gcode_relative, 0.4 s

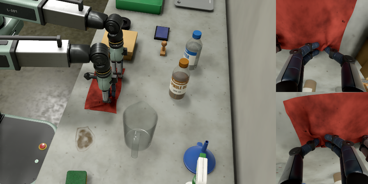R 636 -38 19, 12 7 -99, -1 100 7, 13, tips 0 -16 145, 12 15 147, -12 15 147. L 648 105 19, 12 -8 -99, 0 100 -8, 14, tips 0 16 145, 12 -15 147, -12 -15 147. Camera 824 -842 991, -6 66 -75, 99 16 6

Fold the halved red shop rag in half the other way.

T1 G91 G1 X1.2 Y-3.1 Z-0.2 A-0.7 B-0.4 C4.2 S26.6
T1 M100 (thumb) 0.0 -8.6 0.3
T1 M100 (index) 0.0 5.6 -0.3
T1 M100 (middle) 0.0 5.2 -0.1
T2 G91 G1 X0.0 Y2.6 Z-0.3 A0.7 B-0.2 C-1.5 S21.9
T2 M100 (thumb) 0.0 5.2 0.2
T2 M100 (index) 0.0 -3.5 -0.1
T2 M100 (middle) 0.0 -3.5 -0.2
